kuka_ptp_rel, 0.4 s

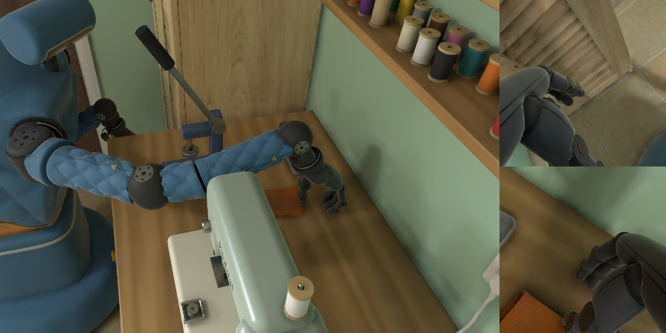R joints 128 46 -84 50 80 -78 13, 794 -476 785, -13 2 -99, 98 -17 -14, 42, tips 17 18 124, 26 76 125, 6 76 125, -15 76 121. L joints 10 3 -40 145 -21 -115 27, 358 92 495, -34 0 -94, -94 0 34, 96, tips 17 13 122, 29 -106 123, 6 -107 125, -18 -107 121. Torso joints 27. Camera 424 -1078 1524, 23 69 -68, 96 -28 4

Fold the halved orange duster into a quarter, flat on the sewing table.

R: PTP_REL {A1 2.16, A2 1.91, A3 0.54, A4 6.25, A5 -0.79, A6 -4.03, A7 3.93}
R: GRIP(42.0)
